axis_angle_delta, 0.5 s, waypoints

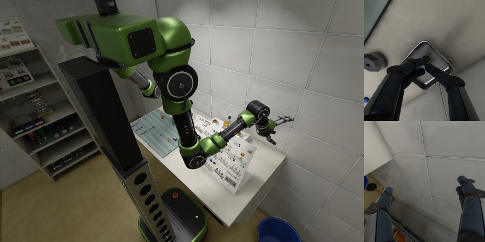R 539 -435 294, 78 -37 -50, 51 -9 86, 126, tips 0 -75 146, 12 74 147, -12 74 147. L 614 493 53, -4 -4 -100, 76 65 -6, 0, tips 0 10 145, 12 -6 146, -12 -5 146. Base. Camera -227 -632 939, 48 63 -61, 73 -67 -12

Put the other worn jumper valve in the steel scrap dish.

right position: 0.0 0.0 0.0; rotation: 1.00 0.04 -0.04 0.1; thumb: 0.0 0.0 0.0; index: 0.0 0.0 0.0; middle: 0.0 0.0 0.0
left position: -0.1 0.0 -1.0; rotation: 0.60 -0.77 -0.21 0.1; thumb: 0.0 -0.2 -0.1; index: 0.0 0.3 -0.1; middle: 0.0 0.0 0.0
base: 0.0 0.0 0.0
